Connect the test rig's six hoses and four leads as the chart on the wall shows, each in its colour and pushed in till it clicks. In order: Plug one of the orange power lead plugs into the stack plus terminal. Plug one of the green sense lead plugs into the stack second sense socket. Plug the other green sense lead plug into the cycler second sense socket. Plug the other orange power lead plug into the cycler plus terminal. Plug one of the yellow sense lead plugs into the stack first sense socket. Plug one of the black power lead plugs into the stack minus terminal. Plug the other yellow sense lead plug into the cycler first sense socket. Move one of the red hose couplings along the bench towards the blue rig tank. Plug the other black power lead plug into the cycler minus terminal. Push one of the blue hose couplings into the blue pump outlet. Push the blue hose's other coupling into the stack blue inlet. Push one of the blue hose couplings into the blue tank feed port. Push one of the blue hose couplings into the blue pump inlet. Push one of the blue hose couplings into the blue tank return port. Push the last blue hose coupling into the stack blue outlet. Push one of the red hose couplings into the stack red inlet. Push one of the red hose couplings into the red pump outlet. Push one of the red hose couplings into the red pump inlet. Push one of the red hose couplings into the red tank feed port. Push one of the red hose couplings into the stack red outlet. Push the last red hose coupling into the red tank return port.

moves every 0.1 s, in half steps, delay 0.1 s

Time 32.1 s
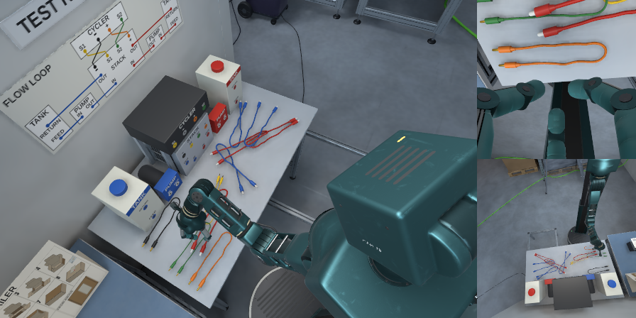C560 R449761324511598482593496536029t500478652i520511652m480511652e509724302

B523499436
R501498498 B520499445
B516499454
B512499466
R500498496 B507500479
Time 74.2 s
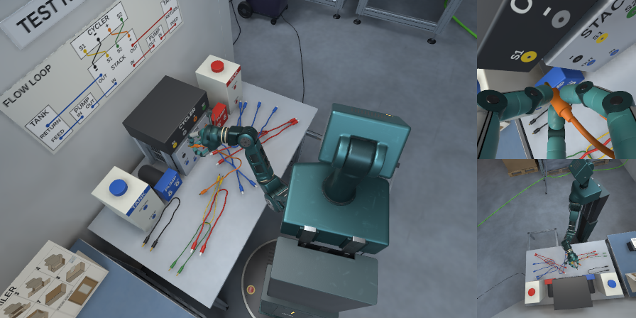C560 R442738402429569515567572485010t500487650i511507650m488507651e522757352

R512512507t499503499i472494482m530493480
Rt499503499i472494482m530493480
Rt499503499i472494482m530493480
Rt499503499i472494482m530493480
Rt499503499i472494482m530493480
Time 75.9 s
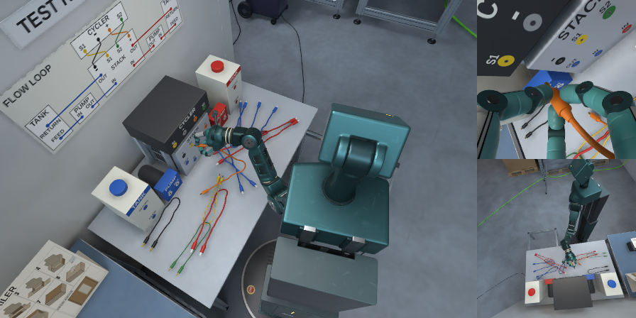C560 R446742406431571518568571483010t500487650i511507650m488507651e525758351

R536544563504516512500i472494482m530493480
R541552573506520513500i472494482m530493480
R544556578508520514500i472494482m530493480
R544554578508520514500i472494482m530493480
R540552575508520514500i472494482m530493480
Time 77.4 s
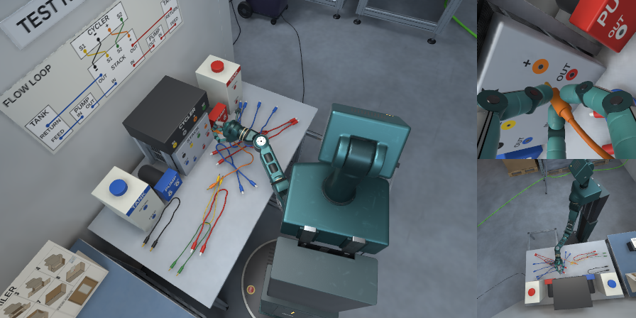C560 R457768441427554543547584474010t500487650i511507650m488507651e532760351

Rt499503499i472494482m530494481
R500500500t499503499i472494483m530494481
Ri472494482m530494480
Rt499503499i472494482m530494481
Rt499503499i472494482m530494481
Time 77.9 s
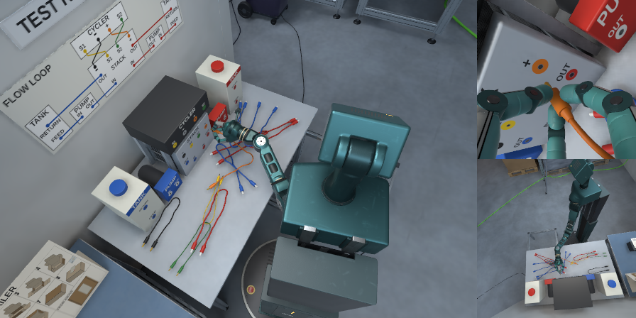C560 R457768441427554543547584474010t500487651i511507650m488507650e532760351

Rt499503498i472494482m530494480
Rt499503498i472494482m530494480
Rt499503499i472494482m530494481
Rt499503499i472494482m530494481
Rt499503499i472494482m530494481
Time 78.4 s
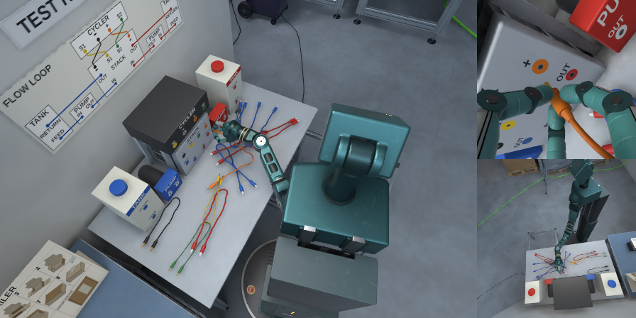C560 R456768441427554543547584474010t500487650i511507650m488507650e532760351

R497500501t499503499i472494482m530494481
R491502507502500501500t499503499i472494482m530494481
R484504513t499503499i472494482m530494481
R480506518502500501500t499503499i472494482m530494481
R479504518t499503499i472494482m530494481
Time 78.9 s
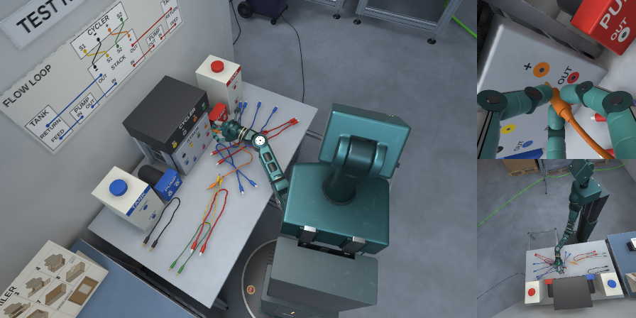C560 R455769443427553544546585474010t500487650i511507650m488507650e531759353

R482502513t499503499i472494482m530494481
R488500508t499503499i472494482m530494481
R492500505t499503499i472494482m530494481
R492500505t499503499i472494482m530494481
R490500505t499503499i472494482m530494481
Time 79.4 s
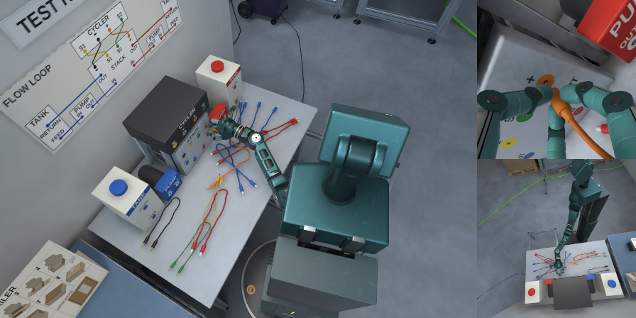C560 R451769446427553544546585475010t500487650i511507650m488507650e529757356

R490500505t499503499i472494482m530494481
Rt499503499i472494482m530494481
Rt499503499i472494482m530494481
R497500501t499503499i472494482m530494481
Rt499503499i472494482m530494481
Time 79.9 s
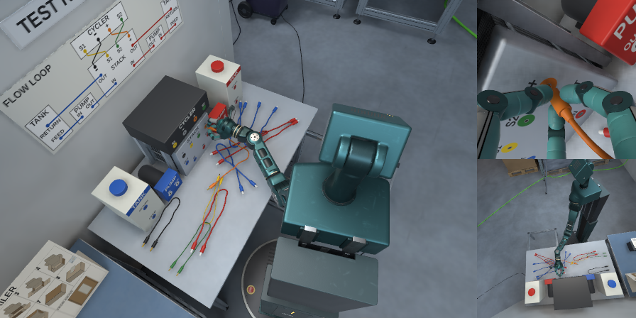C560 R449769447427553544546585475010t500487650i511507650m488507650e528756357

R497500501503500503500t499508496i466489474m538487469
R498500499509500510500t499510495i464488471m539486466
R498502499513500518500t499510495i464488471m538488470
R498502499516500525500i466489474m536489473
R500500500516500527500t499509495i466490474m536489472
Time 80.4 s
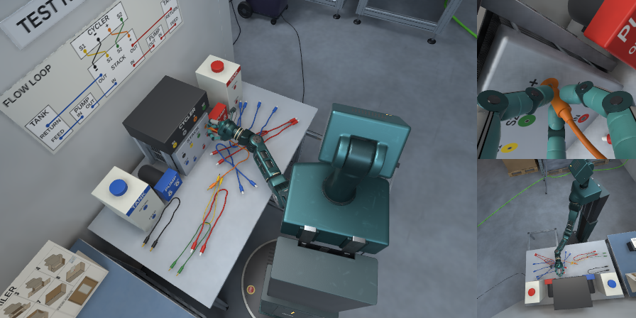C560 R449770446423543547539590480009t500488650i511506650m488507650e528757356

R500498500514500525500t499508495i466490474m536489472
R499494502511500521500i466490474m536489472
R493492506t499508496i466490474m536490472
R486492510t499507497i466490475m536490473
R479490509t499507497i466490475m536490473
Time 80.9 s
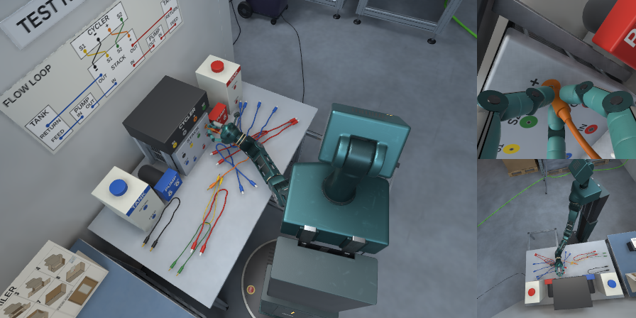C560 R449770447418527550524596488009t500489649i511506650m488507650e528756357

R479492511t499506497i465490475m536490473
R476492512t499506497i466490475m536490473
R474494514t499506497i465491474m536490473
Rt500519487i471483477m530483477
hold
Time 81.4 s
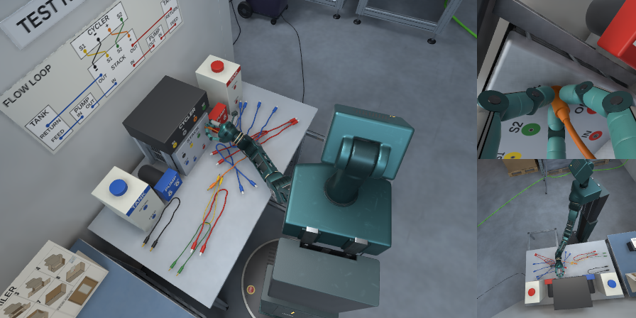C560 R446770448418526550523596488008t500489649i511506649m488507649e526754360

Ri472484478
Rt500517489
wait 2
R492498504
R499500502500500500500t500513492i478487485m524486485
R499500502t500505498i492495496m509495496
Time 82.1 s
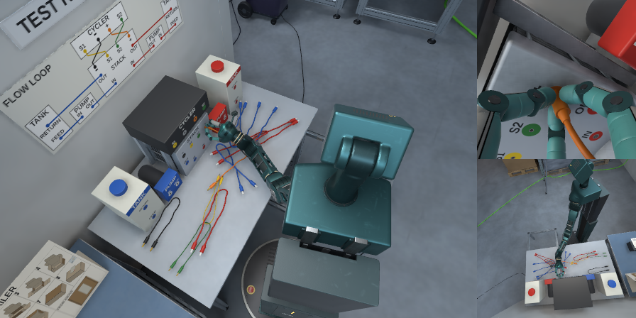C560 R446770448418526550524596488008t500490648i511506649m488507650e526754360

Rt500499500i500500501m501500500
R497500501i501500500m500500499
Rt500498499i501501499m499500499
hold
hold
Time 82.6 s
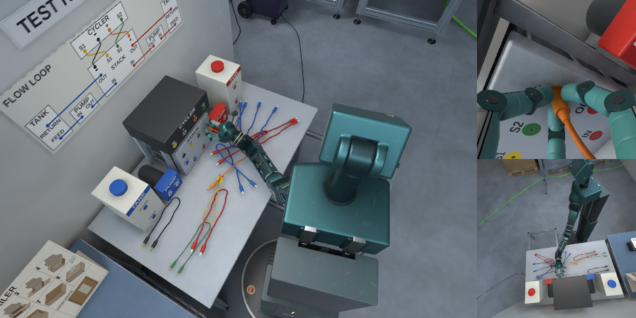C560 R446770448418526550524596488013t500488649i513507650m486508650e526755360

hold
hold
R503498497496498492500
R508498496490496486500
R510498495488494485500
R510496495490496488500
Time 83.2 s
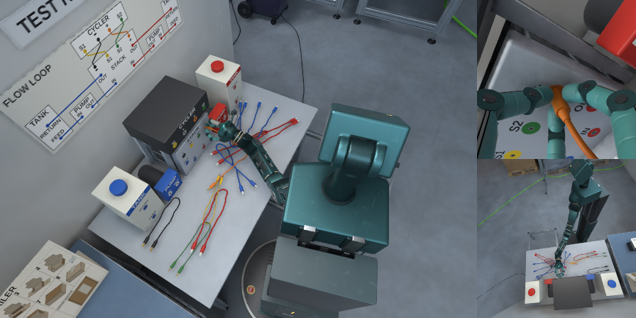C560 R447770448418532548529595485014t500487648i514508650m485508650e527755359

hold
hold
hold
hold
R503498499498500499500
R503496499i499499500
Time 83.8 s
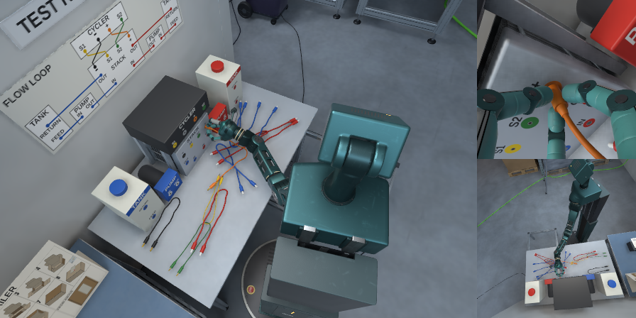C560 R448769447420539545534592482014t500487648i514508650m485509650e528756358

hold
hold
Rt500494504i504502502m496502502
Rt500496504i505503502
Rt500498503
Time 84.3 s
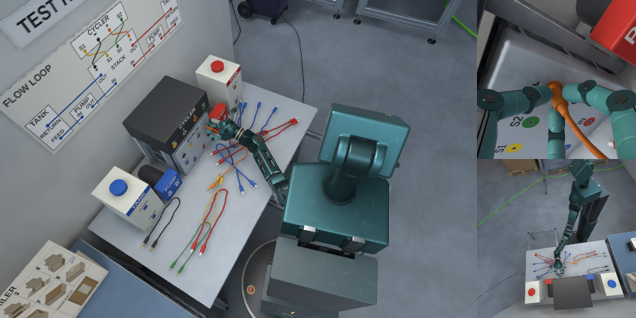C560 R448769447420539545534592481019t500484650i515509651m483510651e528756358

Rt500502501m498501501
Rt500504501i501501501
Rt500504500
Rt500505500
Rt500505500
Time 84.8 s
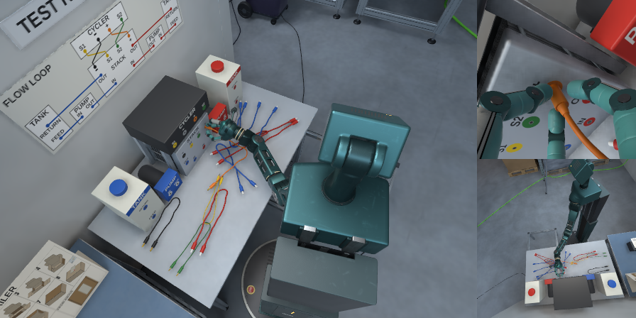C560 R448769447420539545534592481021t500487652i519511653m481511652e528756358

Rt500505500
Rt500502498i495497498m504498498
Rt500508494i487493493m512493494
Rt500515490i479488488m521488488
Rt500518489i478488486m522487486
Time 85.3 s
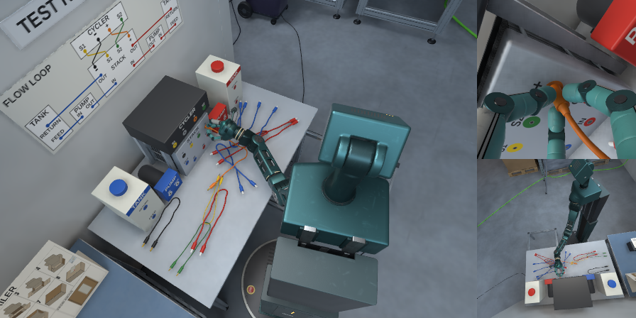C560 R448769447420539545534592481010t500491651i513507650m485508650e528756358

hold
Ri481489488
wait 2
R495502502t500520486i475486481m526485480
R490500505t500522485i474485480m528484479
R486500508
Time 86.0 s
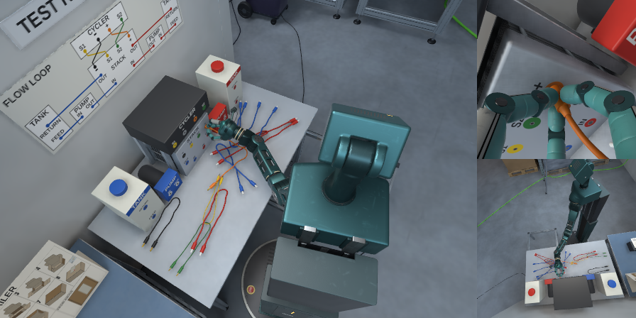C560 R448769447420539545534592481007t500493650i512507649m486508649e528756358

R481500510t500520486
R484504509
Rt500515490i474485480m528484479
hold
hold
R497504501
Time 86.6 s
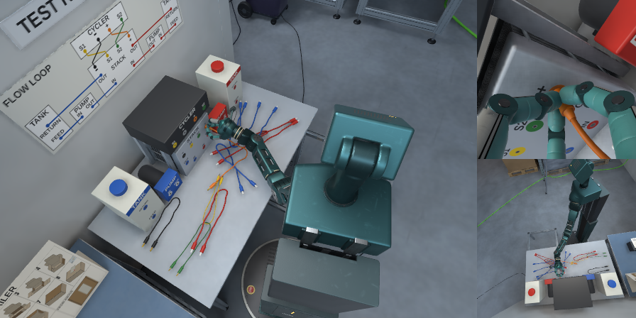C560 R447768448420539545534592481003t500498648i511506649m487507649e527755360

R508500496
R508500496
Rt500514490i473486479
R506500496i473486479m528485478
Ri473486479m529485478
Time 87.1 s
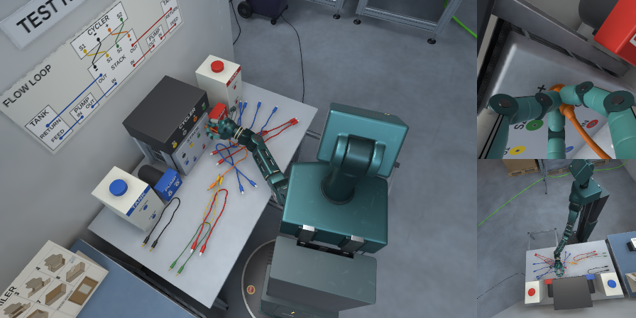C560 R448768448420539545534592481003t500498648i511506649m487507649e528756358

Rt500516488i470485475m531483474
R503500497t500518486i468484472m533482471
R501500498t500514490i474487480m527486480
R500500500t500505498i490495495m510495495
Rt500499500i501500500m499500500
Rt500498500i501501500
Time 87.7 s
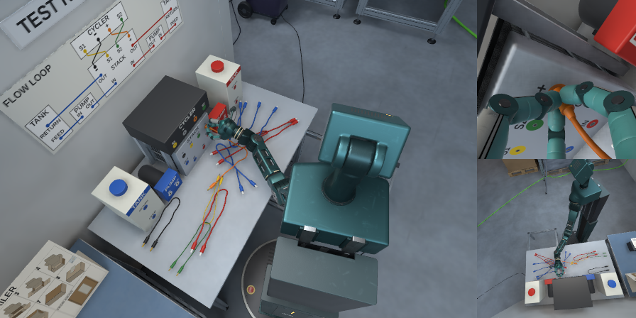C560 R448768448420539545534592481004t500497648i511507649m487508650e528756359

Rt500498500i502501500m499501500
Rt500498500i502501500m499501500
Rt500492501i505503500m496503500
Rt500487503i508505502m493504502
Rt500487503i508504502m492505502
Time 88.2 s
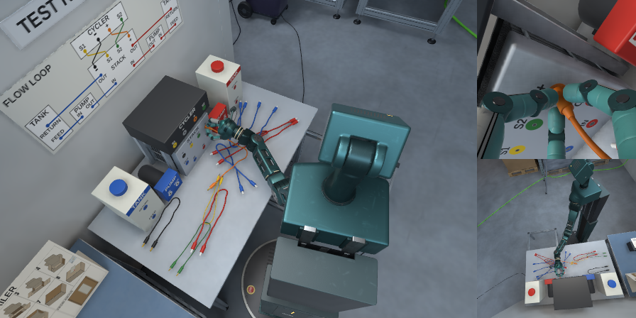C560 R448768448420539545534592481015t500491649i516509650m483510650e528756359

Rt500491502i504502502m496502502
R503496499t500495501i500500501m500500501
R516486491t500495502i498499501m502499501
R532476482m503498501
R544466474m502499500
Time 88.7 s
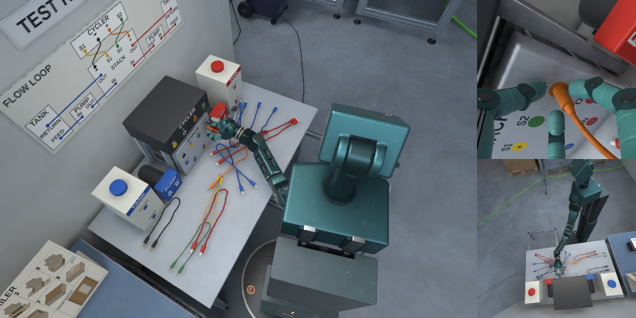C560 R450766446420539545534592481030t500478652i520512652m479512653e528756358

R549462471m502499500
R543466476
R533474480
R519486490
hold
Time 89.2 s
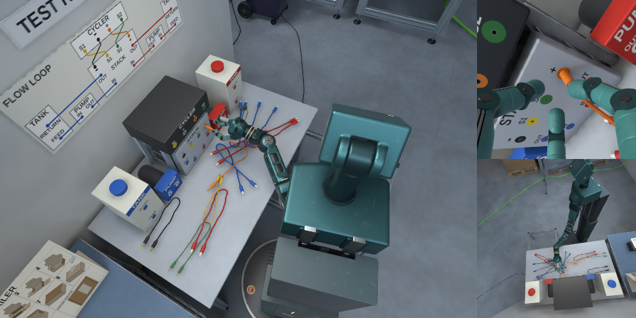C560 R461758440420539545534592481028t500477653i519511652m481511653e535761350

hold
hold
R494496476500492494500
R487492448498484489500t500501500m501499500
R479490420498476482500t500505498i496497498m505497498
R473490400498470476500t500502500i499499500m501499500
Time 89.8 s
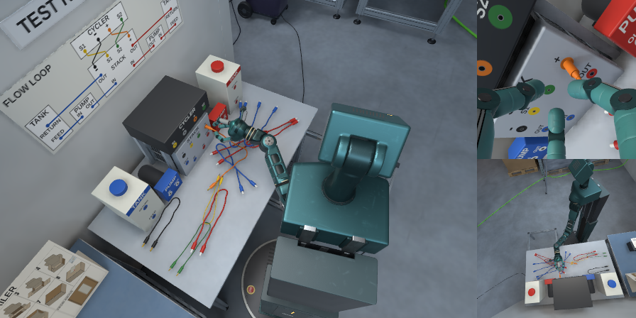C560 R460757435419543540539590482028t500477653i519511652m481511653e535762348

R471494389500466472500
R470498384500464472500
R469504384500464472500
R467508383500464472500
R467512383502462473500
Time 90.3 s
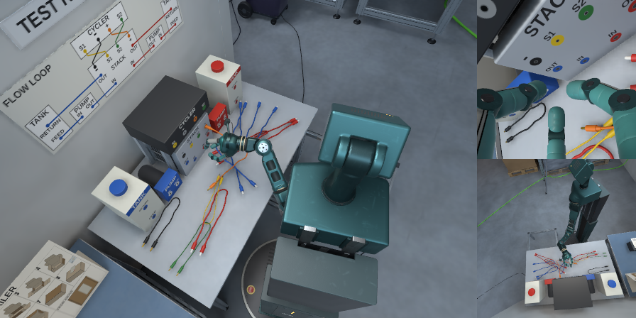C560 R452757406423562517562578497025t500479653i518510652m482510653e534763342

R468516386503462474500
R468518386503464474500
R466518385503464474500
R466520385505464474500
R466522385507464475500
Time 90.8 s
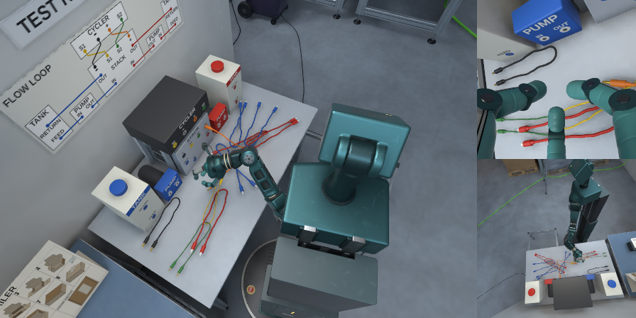C560 R444762375439579497577560522025t500479653i518510652m482510653e529763339

R466524385507464475500
R466526385506464477500
R466530385506466477500
R467530388508466478500
R467532388508466478500
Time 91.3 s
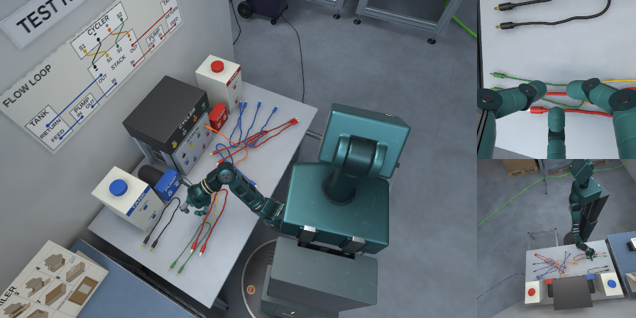C560 R436769344461591487576540551025t500479653i518510652m482510653e519762334

R468536392510466480500
R471540395510468480500
R471542400509470482500
R472542402511472483500
R474540409510474485500
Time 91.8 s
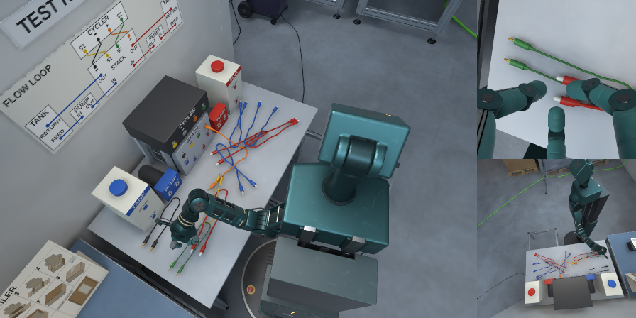C560 R428779316484598488563520575025t500479653i518510652m482510653e507757326

R480534427507478488500
R487524448505484491500
R493512474
R498504493500498500500
R500500500
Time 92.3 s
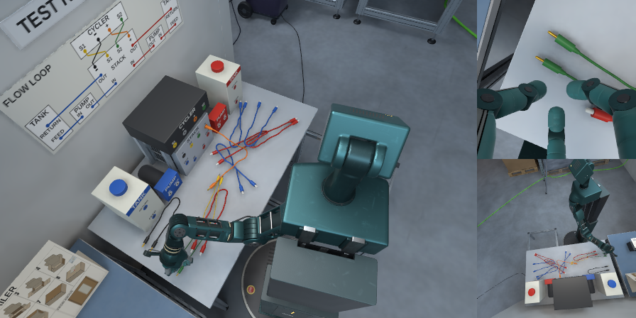C560 R424787299496600493551508586025t500479653i518510652m482510653e498753319

hold
R500502500
R495514496
R490530492
R487542489
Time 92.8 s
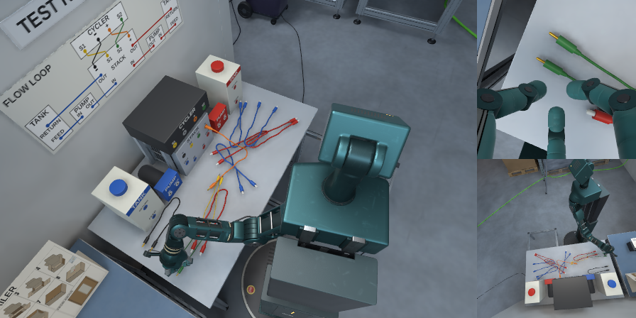C560 R424788299496600492551509585025t500479653i518510652m482510653e498753319

R487548489
R491546490
R494540493
R499534497
R500528500
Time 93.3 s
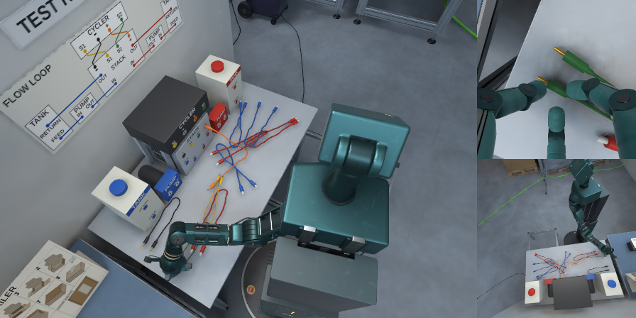C560 R421800296496600492551509585025t500479653i518510652m482510653e498753318

R500518500
R500506500t500501500i498499500m503498500
R502502501497500501500i496498500m505497500
R502502501497500503500
R502502501497500503500i496498500m505497500
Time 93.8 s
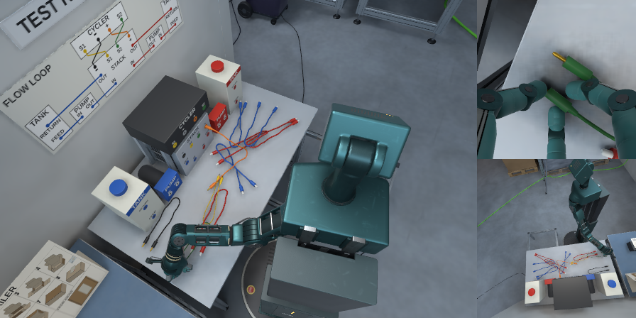C560 R421804296495600492551510585022t500480653i517510652m485509653e499753318

R500502500497500503500i496498500
Ri496498500
Rt500504499i497498498m504498498
Rt500507497i493496495m508495495
R499504502497500501500t500507497i492496495m509495495
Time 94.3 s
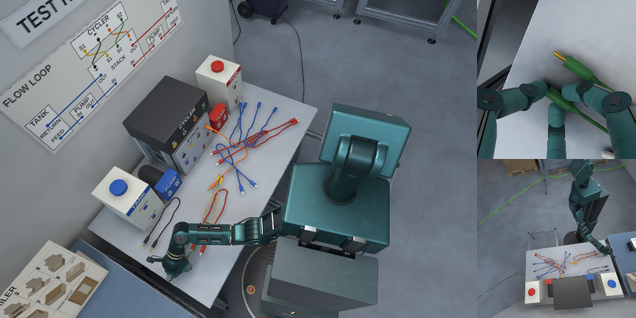C560 R421804296493599490551512585016t500480653i513508653m488507653e500754319

R501502503488500508500
R504500506477500515500
R506500507466500524500m507496496
R505500508458500527500
R505500508454500528500
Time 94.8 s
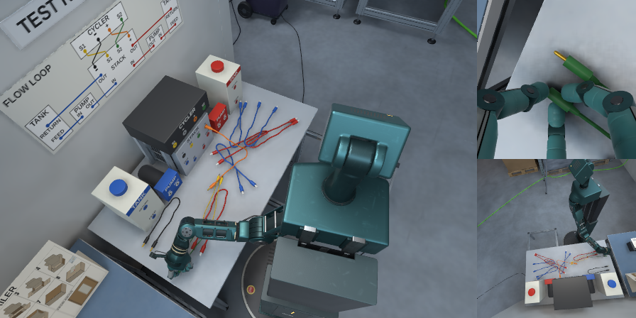C560 R421804296484595475549530582014t500482652i513507652m489506652e505757322

R504500508452500527500
R504502508451500529500
R502502507455500528500
R502504507462500522500
R500502504471500515500
